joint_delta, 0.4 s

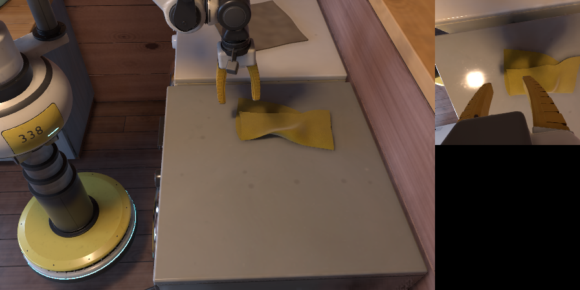R joints -43 45 140 1 85 -94, 477 416 934, 6 7 -100, 69 72 9, 69. Torso joints 194. Camera 920 -152 1599, -43 47 -77, 73 68 1

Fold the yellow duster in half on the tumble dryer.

R503529495500514491487
